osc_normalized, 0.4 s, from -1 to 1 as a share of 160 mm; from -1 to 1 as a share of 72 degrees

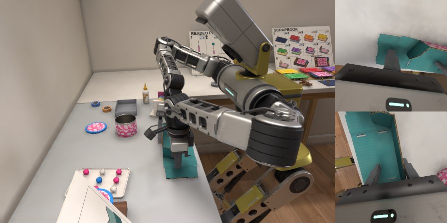R 342 8 823, 20 41 -89, 98 -12 17, 59. L 340 178 828, -1 -6 -100, -12 -99 6, 0. Base. Camera 462 788 1321, -13 -89 -44, -99 16 -3

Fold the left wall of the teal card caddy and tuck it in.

[0.000, 0.000, 0.000, 0.000, 0.000, 0.000, -0.08, -0.017, 0.274, -0.091, 0.040, -0.003, 0.000, 1.00, 0.000, 0.000, 0.000]
